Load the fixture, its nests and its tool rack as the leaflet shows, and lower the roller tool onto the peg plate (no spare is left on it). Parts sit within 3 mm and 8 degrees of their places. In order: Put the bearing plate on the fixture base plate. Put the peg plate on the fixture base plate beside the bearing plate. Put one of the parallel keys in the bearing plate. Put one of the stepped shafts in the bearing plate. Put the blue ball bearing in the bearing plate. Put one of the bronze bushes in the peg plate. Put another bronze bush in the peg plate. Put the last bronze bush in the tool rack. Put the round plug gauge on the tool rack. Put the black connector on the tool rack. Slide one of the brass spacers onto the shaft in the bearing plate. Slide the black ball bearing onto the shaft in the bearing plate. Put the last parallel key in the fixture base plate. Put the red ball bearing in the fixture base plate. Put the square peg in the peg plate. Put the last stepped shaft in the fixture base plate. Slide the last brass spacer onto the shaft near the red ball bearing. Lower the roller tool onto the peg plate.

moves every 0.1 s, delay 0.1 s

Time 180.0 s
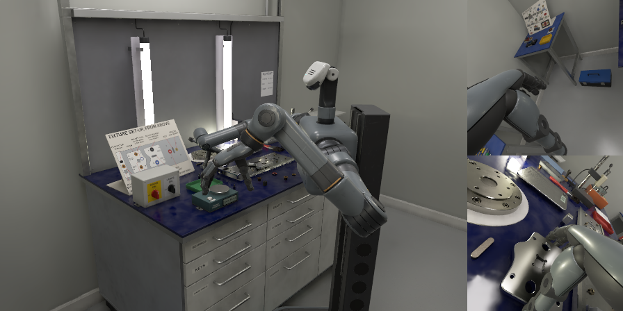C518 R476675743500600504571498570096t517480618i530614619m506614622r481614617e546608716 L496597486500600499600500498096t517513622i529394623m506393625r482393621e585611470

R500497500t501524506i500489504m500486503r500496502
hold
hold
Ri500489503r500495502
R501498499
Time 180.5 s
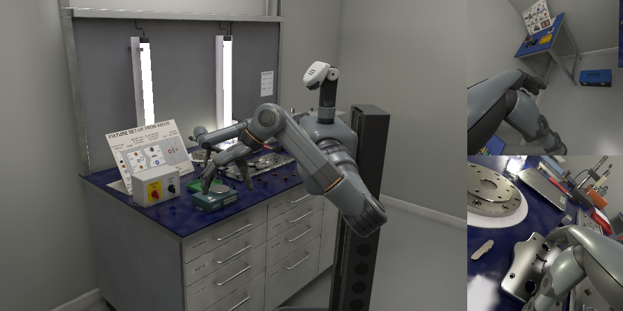C518 R476674743499600504571498570096t517480618i530614619m506614623r481614617e546607717 L496597486500600499600500498096t517513622i529394623m506393625r482393621e585611470

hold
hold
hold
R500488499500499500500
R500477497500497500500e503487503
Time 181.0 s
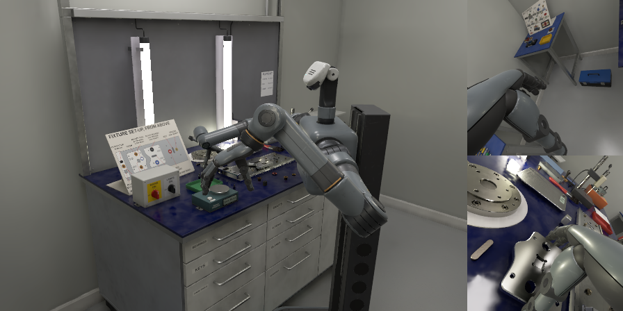C518 R476673743500600504571498570096t518480618i530614618m506614623r481614618e546607717 L496597486500600499600500498096t517513622i529394623m506393625r482393621e585611470

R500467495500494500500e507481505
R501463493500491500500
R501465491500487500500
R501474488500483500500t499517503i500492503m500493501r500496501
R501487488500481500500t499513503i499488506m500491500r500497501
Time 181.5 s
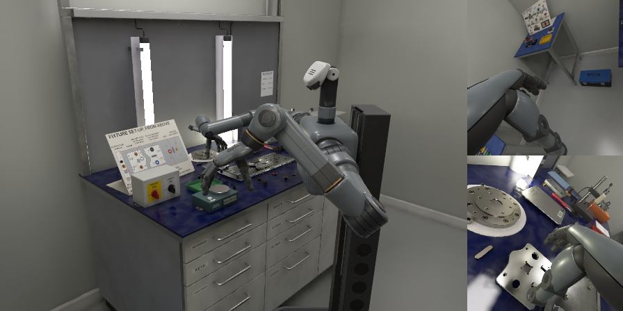C518 R476656739499600504558498581083t518502624i529604622m506601625r482610619e551599719 L496598485500600500600500498096t517513622i529394623m506393625r482393621e585611470

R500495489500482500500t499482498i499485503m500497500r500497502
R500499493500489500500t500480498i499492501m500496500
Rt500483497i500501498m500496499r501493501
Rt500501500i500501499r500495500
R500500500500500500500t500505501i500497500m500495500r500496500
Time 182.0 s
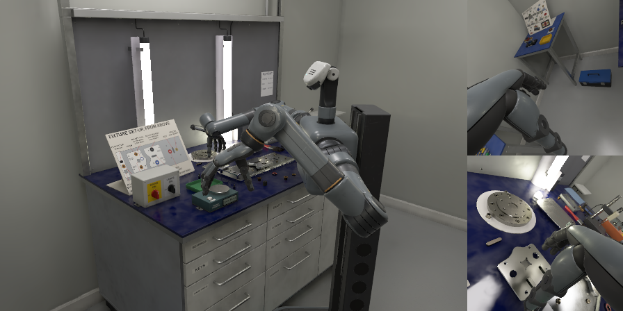C518 R476654736498600504540497591087t517489623i528593625m506593624r482603621e556595721 L496598485500600500600500498096t517513622i529394623m506393625r482393621e585611470

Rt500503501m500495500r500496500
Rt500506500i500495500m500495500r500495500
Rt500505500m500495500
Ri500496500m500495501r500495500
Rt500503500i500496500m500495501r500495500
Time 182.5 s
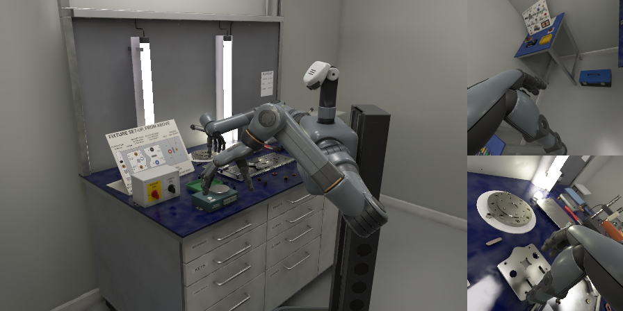C518 R476654735498600504540497591071t517499624i527587625m506586624r483597621e556595721 L496598485500600500600500498096t517513622i529394623m506393625r482393621e585611470

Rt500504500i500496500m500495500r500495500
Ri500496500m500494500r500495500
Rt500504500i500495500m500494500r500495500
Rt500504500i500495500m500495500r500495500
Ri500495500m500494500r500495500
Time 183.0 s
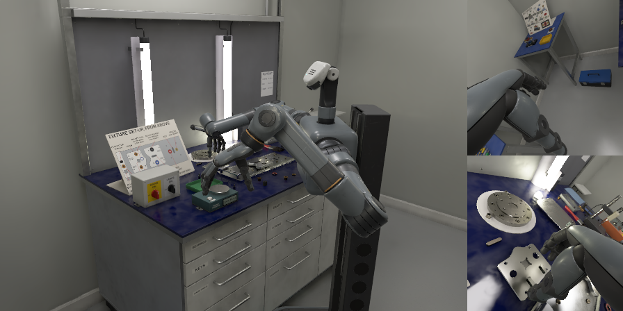C518 R476654735498600504540497591059t517503624i527580625m506577625r484589621e556595721 L496598485500600500600500498096t517513622i529394623m506393625r482393621e585611470

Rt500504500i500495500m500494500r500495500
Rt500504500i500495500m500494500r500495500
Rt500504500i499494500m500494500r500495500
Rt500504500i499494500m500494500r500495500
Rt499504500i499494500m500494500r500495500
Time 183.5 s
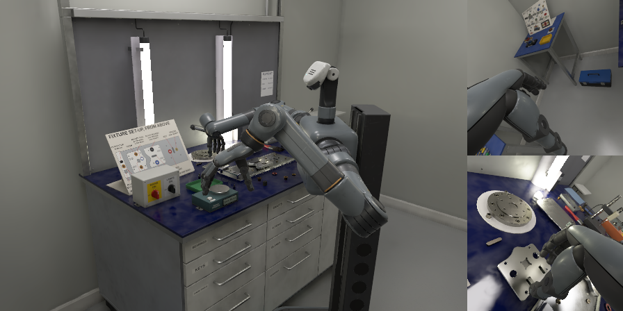C518 R476654735498600504540497591045t517509624i526572625m506569625r484582621e556595721 L496598485500600500600500498096t517513622i529394623m506393625r482393621e585611470

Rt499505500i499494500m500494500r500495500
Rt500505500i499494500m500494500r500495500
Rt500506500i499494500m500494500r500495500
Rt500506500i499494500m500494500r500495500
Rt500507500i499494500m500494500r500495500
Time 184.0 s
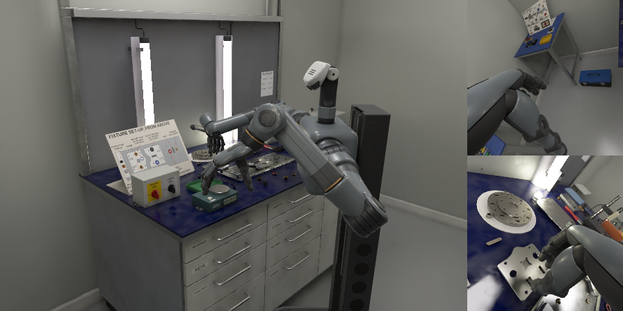C518 R476654735498600504540497591029t517516624i525563625m506559625r485574621e556595721 L496598485500600499600500498096t517513622i529394623m506393625r482393621e585611470

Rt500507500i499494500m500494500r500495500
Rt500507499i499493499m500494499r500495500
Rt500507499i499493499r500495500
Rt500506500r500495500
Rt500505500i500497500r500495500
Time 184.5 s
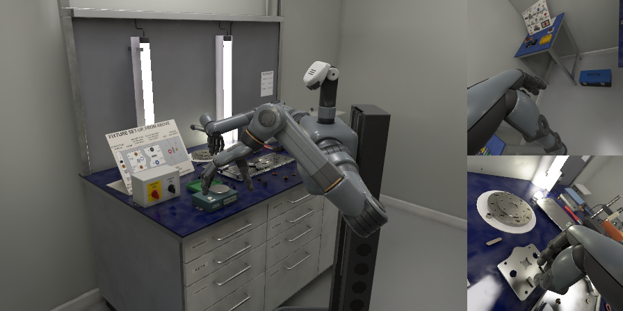C518 R476654735498600504540497591010t517526623i524553624m506551624r486566621e556595721 L496598485500600499600500498096t517513622i529394623m506393625r482393621e585611470

Rt500505500r500495500
Rt500505500r500495500
Ri501506500m500509500r500498500
R501503502500503500500t500497500i501514500m500511499r500505500
R501506504500506500500t500490500i502518500m500515500r499511500
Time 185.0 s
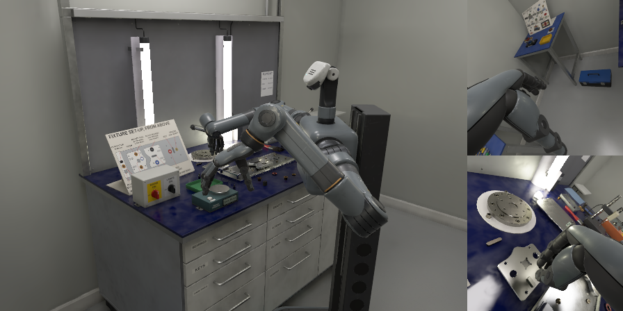C518 R476654736498600504541497591005t517533623i524554624m506555624r486560621e556595721 L496598485500600500600500498096t517513622i529394623m506393625r482393621e585611470

R502509507500510500500t500484500i502519500m500514500r499516500
R502511509500513500500t500482500i502519500m500516501
R503515511499515500500t500481500i502519500m500517501r499514500
R503519512499517500500t500481500i502519500m500521501r499515501
R503518510500515500500t500481500i502517500m500519501r499516500
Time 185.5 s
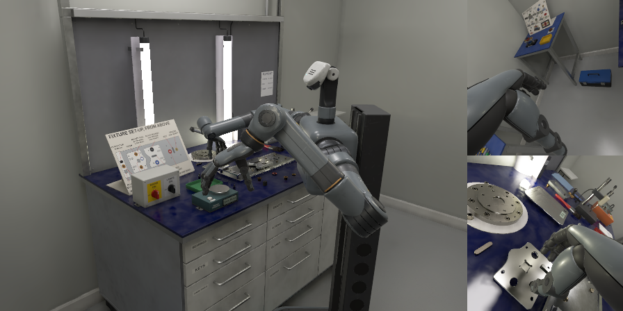C518 R477661740499600503560498580055t517510624i527584625m506579625r484580621e553598720 L496598485500600500600500498096t517513622i529394623m506393625r482393621e585611470

R502515508500512500500t500483499i501514500m500521500r498522499
R502509505500507500500t500484497i502517497m500520498r498518498
Rt500483493i502518493m500521493r498516496
Rt500482492i502517491m500519491r499514494
Ri501512493m500511494
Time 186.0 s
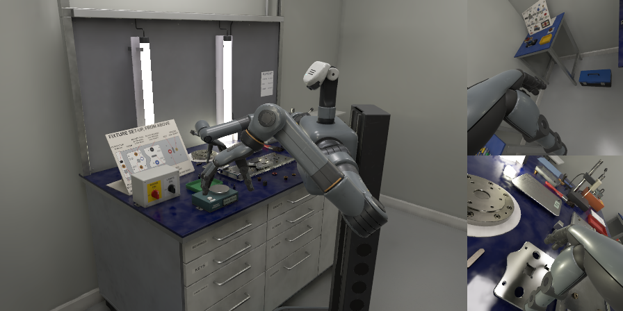C518 R478666743499600504571498570096t517483620i530611621m506611622r482608619e550603719 L496598485500600500600500498096t517513622i529394623m506393625r482393621e585611470

Rm500506496r499510495
hold
hold
R500501500m500501500
R500514499
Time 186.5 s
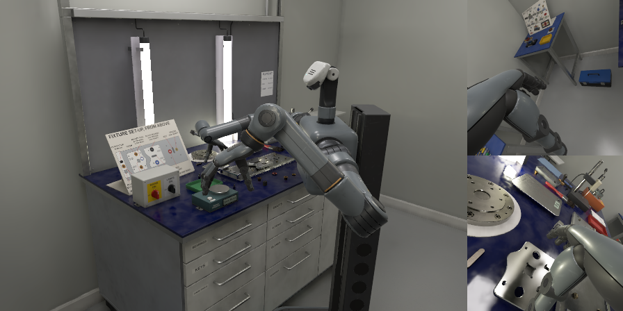C518 R478666743499600504571498570096t517474615i531620615m506620616r481620613e550603719 L496598485500600499600500498096t517513622i529394623m506393625r482393621e585611470

R499528499
R499529499
R500519500
R501510500
R501505500
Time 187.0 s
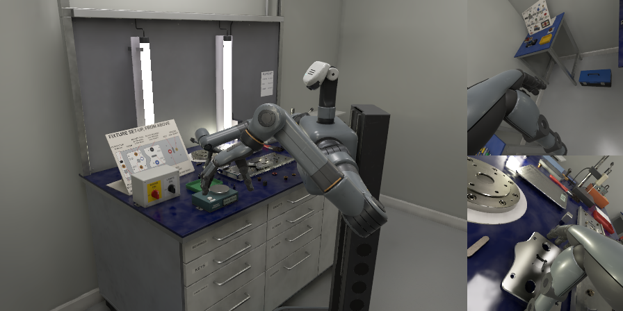C518 R478677743499600504571498570096t517474615i531620615m506621616r481620613e548607717 L496598486500600499600500498096t517513622i529394623m506393625r482393621e585611470

hold
hold
hold
hold
Rt500503501i500496503m500497502r500497502
R501499500500500499500t500506502i499493504m500494504r501495504
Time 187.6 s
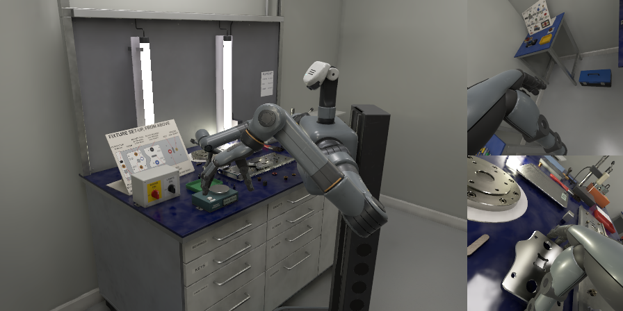C518 R478678743499600504571498570096t517474615i531620615m506621616r481620613e548608717 L496598485500600499600500498096t517513622i529394623m506393625r482393621e585611470

Ri499493504r501495504
Rt500505502i499493504m500494503r501494503
R500501500t500499500i500499501m500495503r501493504
Rm500495503r500498501
Rt500505502i500494502m500499500
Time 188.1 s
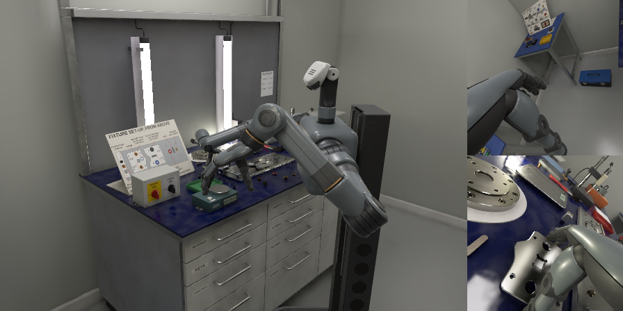C518 R479677743500600504571497570096t517477617i530615619m506615621r481614618e548608717 L496598485500600500600500498096t517513622i529394623m506393625r482393621e585611470

R499503499t500516506i499489504m500497500r500497501
Rt500526507i499485505m500494500r500495501
Rt500527507i499484505m500492501
hold
Ri499483506r500496501
Ri499483506
Ri499483506
hold
R500502500
hold
R500501500
R500500500
R500498500
R500495500
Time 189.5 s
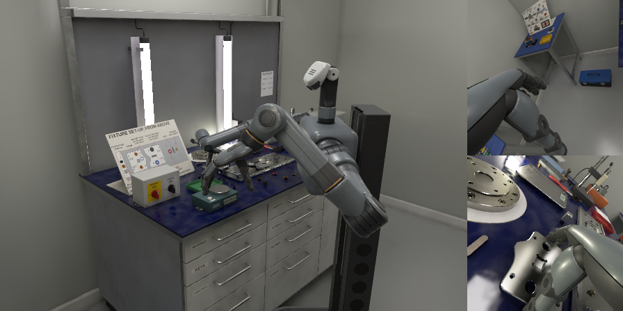C518 R478677743500600504571497570096t517479617i530614619m506614620r481614617e548608717 L496598485500600500600500498096t517513622i529394623m506393625r482393621e585611470

R500491500
R500488500
R500490500
Ri499484505
R500496500
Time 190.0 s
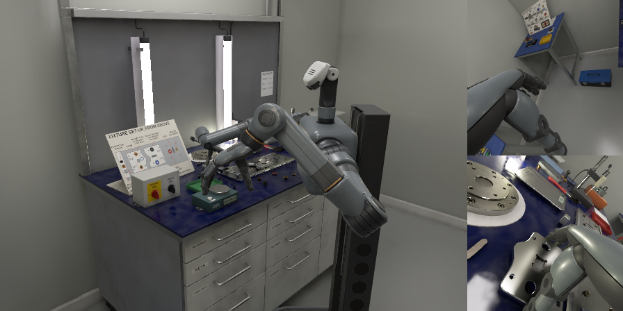C518 R478674743500600504571497570096t516479617i530614620m506614620r481614617e548607718 L496597485500600499600500498096t517513622i529394623m506393625r482393621e585611470

hold
R501496500
R501489500
R500478500e502488502
R500468499500499500500
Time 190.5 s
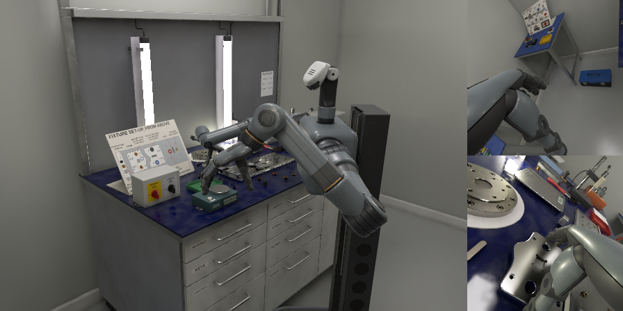C518 R479672743500600504571497570096t516479617i530614620m506614620r481614617e549606718 L496597486500600499600500498096t517513622i529394623m506393625r482393621e585611470

R501464497500497500500
R500471493500491500500
R500483489500485500500t502524506i499484505r500496502
R500492487500482500500
R500497487500481500500
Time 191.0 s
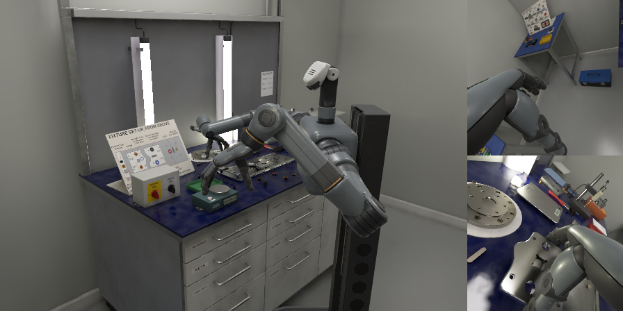C518 R478658740499600504562497579096t516479617i530614620m506614620r481614617e553598720 L496598485500600499600500498096t517513622i529394623m506393625r482393621e585611470

R500498487501481501500t501524506i499484505r500495502
R501498488500481501500
R501498488500481500500
R500497488500481500500
R501498489500482501500
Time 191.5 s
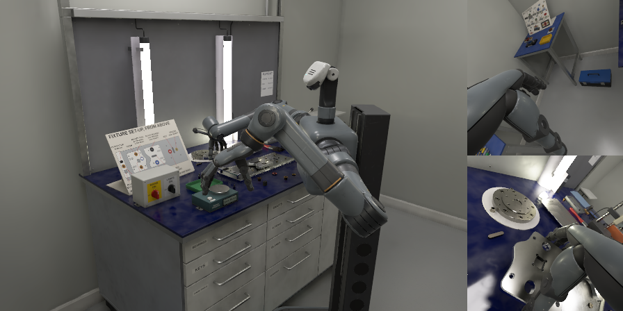C518 R478658734498600504530497595096t517479618i530614619m506614620r481613618e560594722 L496597486500600499600500498096t517513622i529394623m506393625r482393621e585611470

R501498490500482501500
R502498490500482500500
R501498490500481500500
R501498490500481501500
R502498490500482501500t499524506i500484505m500492502r500495502
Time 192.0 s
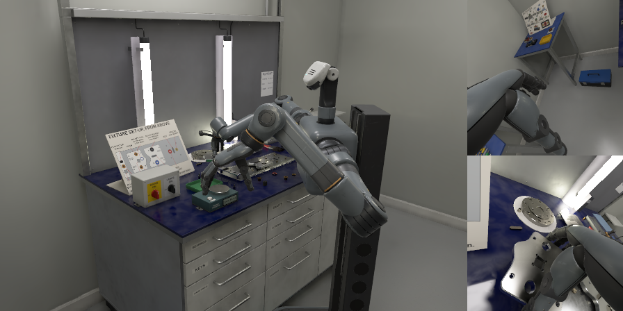C518 R478657728497600503495497600096t517479618i530614619m506614620r481613618e567588724 L496597486500600499600500498096t517513622i529394623m506393625r482393621e585611470

R502498491500482501500
R502498491500481500500
R502498491500481500500
R503498492500482501500i500484505r500494502
R503498493500482501500i500484505r500494502
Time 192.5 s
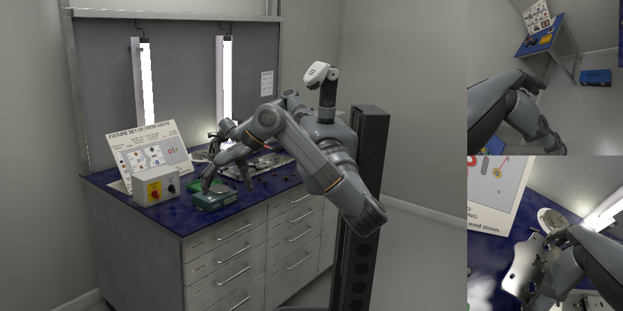C518 R479657723496600502461497592096t516479618i530614619m506613621r481614618e574581723 L496597486500600499600500498096t517513622i529394623m506393625r482393621e585611470

R503498493500482500500i500484505r500494502
R503498493500481500500i500485505r500494502
R503498494500481501500t501524506i500485505r500494502
R503498494500482501500i500485505r500494502
R503498494500482500500i500484505r500494502
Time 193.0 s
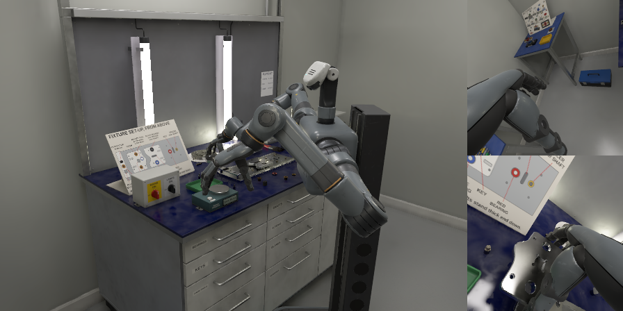C518 R480657719495600500431497573096t516479618i530614619m506613621r481613618e581573721 L496598486500600499600500498096t517513622i529394623m506393625r482393621e585611470

R504499494500482500500i500484505r500494502
R504499494500481500500i500484505r499494502
R504498495499481500500i500485505r499495502
R504498496499482501500t500524506i500485505r499495502
R504498496500482501500i500485505r499495502e507495497
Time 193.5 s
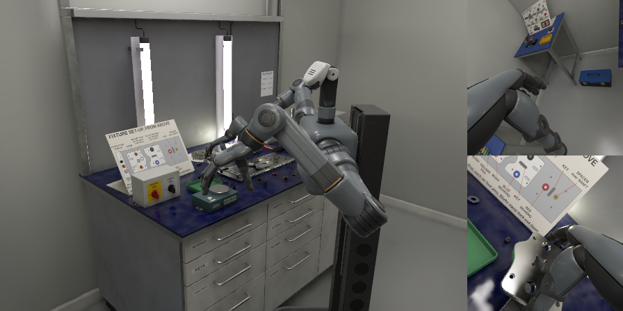C518 R482657716496600498410497544096t517479618i530614619m506613621r481613618e585567718 L496598486500600499600500498096t517513622i529394623m506393625r482393621e585611470

R504499496500481500500i500484505r499494502
R504498496500481500500i500484505r499494502
R505499497500482500500i500484505r499494502
R505498497500483500500i500485505r499494502
R505499497500483500500i500485505r499494502
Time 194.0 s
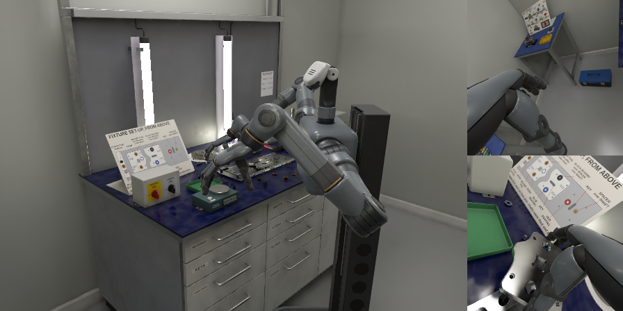C518 R484657714496600497401497511096t517479618i530614619m506613621r481613618e587564716 L496597486500600499600500498096t517513622i529394623m506393625r482393621e585611470

R505499498500483500500i500485505r499494502
R506499497500483500500i500484505r499494502
R506498496500482500500i500484505r499494502
R506498496500481500500i500484505r499494502
R506498497500480500500i500485505r499494502
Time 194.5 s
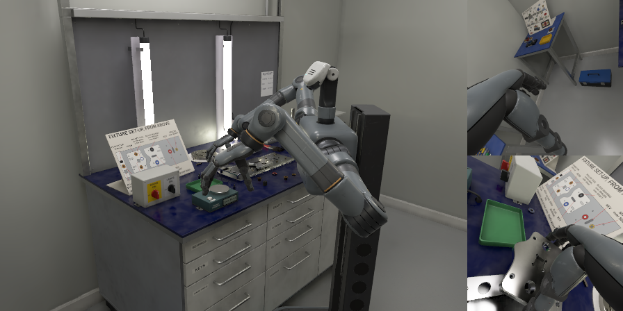C518 R487658713497600496402496480096t517479618i530614619m506613621r481613618e587564716 L496598485500600499600500498096t517513622i529394623m506393625r482393621e585611470

R506498498500480499500i500485505r499494502
R506498499500481499500i500485505r499494502
R507499499500481500500i500484505r499494502
R507499500500481500500i500484505r499494502
R507499500500481500500i500484505r499494502
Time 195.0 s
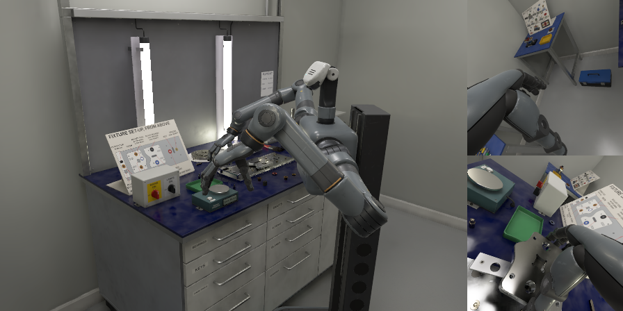C518 R490657712499600495416496446096t517479618i530614619m506613621r481613618e586569719 L496598486500600500600500498096t517513622i529394623m506393625r482393621e585611470

R507499501500481500500i500485505r499494502
R507499501500481500500i500485505r499494502
R508498502500482500500i500485505r499494502
R508499501500482499500i500484505r499494502
R508499502500481499500i500484505r499494502
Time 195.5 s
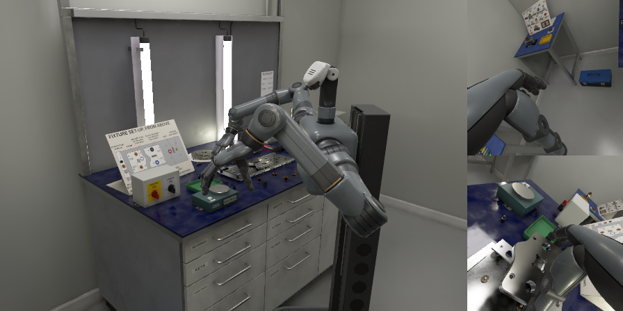C518 R494658713501600495440496420096t517479618i530614619m506613621r481613618e583572721 L496598486500600499600500498096t517513622i529394623m506393625r482393621e585611470

R507498502500481500500i500484505r499494502
R507498503500482500500i500485505r499495502
R508499502500482500500i500485505r499495502
R509499503500481500500i500485505r499494502
R509499503501481500500i500484505r499494502
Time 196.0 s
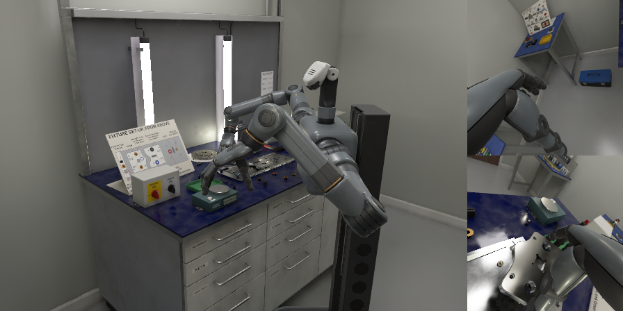C518 R498658714503600495471496404096t517479618i530614619m506613621r481613618e578576722 L496598486500600499600500498096t517513622i529394623m506393625r482393621e585611470

R509499504501482500500i500484505r499494502
R509499504500482500500i500484505r499494502
R509498504500481500500i500485505r499494502
R509499504500481499500i500485505r499494502
R509499505501482500500i500485505r499494502
